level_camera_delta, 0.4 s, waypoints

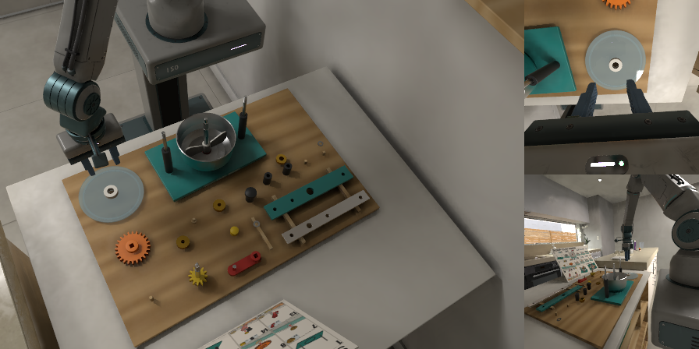R -254 800 459, 1 100 0, -84 1 -55, 44. Base. Camera 954, 9 87 49, 99 -11 0

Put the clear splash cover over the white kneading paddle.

R493619496499500500500 B500500500
